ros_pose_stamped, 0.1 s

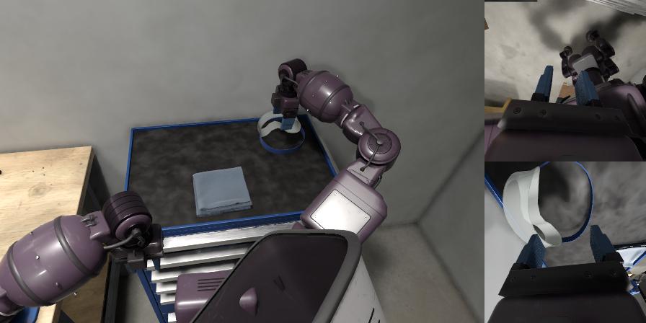R 543 -673 112, 4 6 -100, -75 66 1, 78. L 509 -28 139, 1 0 -100, -70 -72 -1, 40. Camera 155 132 805, 39 -57 -72, -81 -58 3
right_pose: {position: {x: 0.5426, y: -0.6731, z: 0.1119}, orientation: {x: -0.410, y: 0.912, z: 0.018, w: 0.028}}
right_gripper: {position: 0.0777}
left_pose: {position: {x: 0.5087, y: -0.0281, z: 0.1385}, orientation: {x: -0.927, y: 0.375, z: -0.002, w: 0.002}}
left_gripper: {position: 0.0400}

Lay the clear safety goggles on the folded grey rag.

right_pose: {position: {x: 0.5691, y: -0.6951, z: 0.1156}, orientation: {x: -0.402, y: 0.913, z: 0.031, w: 0.063}}
right_gripper: {position: 0.0837}
left_pose: {position: {x: 0.5095, y: -0.0285, z: 0.1379}, orientation: {x: -0.927, y: 0.375, z: -0.001, w: 0.002}}
